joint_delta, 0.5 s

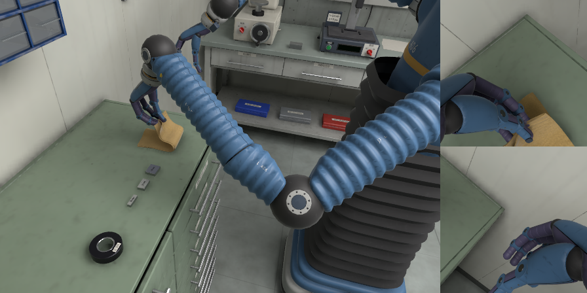R joints 110 22 -118 100 -116 56 -87, 771 35 257, 0 10 -99, 100 0 0, 47, tips 14 10 144, 23 72 142, 6 72 142, -11 73 138. L joints 47 33 -31 93 47 -96 36, 792 269 182, -28 -16 -95, -96 -3 29, 1, tips 15 -32 144, 23 -47 142, 6 -49 143, -11 -42 138. Torso joints 453. Camera 429 1007 702, 18 -77 -61, -96 -26 5

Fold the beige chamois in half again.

R500500500501500500501501t500500500i500500500m500500500r500500500 L551450474342518475454499t501486499i498508497m500506497r500500499
